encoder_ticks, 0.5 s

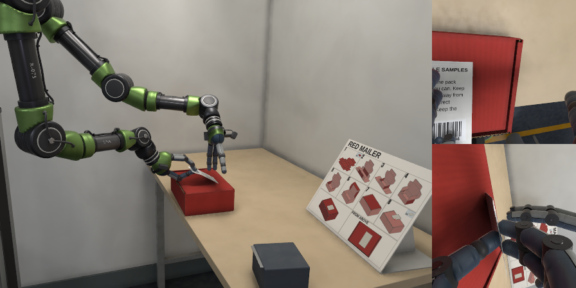R joints -35 -2 88 -22 -57 44, 578 -12 136, 97 -1 -25, 25 -5 97, 0, tips 0 -11 144, 12 2 146, -12 3 145. L joints -18 38 47 53 -72 96, 654 -83 156, 2 -23 -97, -2 -97 22, 126, tips 0 75 146, 12 -74 147, -12 -74 147. Torso joints 757. Base. Camera 256 -1285 553, 30 92 -24, 95 -30 2
1650,2022,3053,1800,1402,2553,0,0,-11,144,12,2,146,-12,3,145,1844,2480,2583,2648,1224,3135,126,0,75,146,12,-74,147,-12,-74,147,757,0,0,2048

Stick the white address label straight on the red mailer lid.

1670,2047,3068,1892,1287,2485,0,0,-6,142,12,-2,144,-12,0,143,1841,2461,2595,2648,1235,3125,126,0,75,146,12,-74,147,-12,-74,147,757,0,0,2048
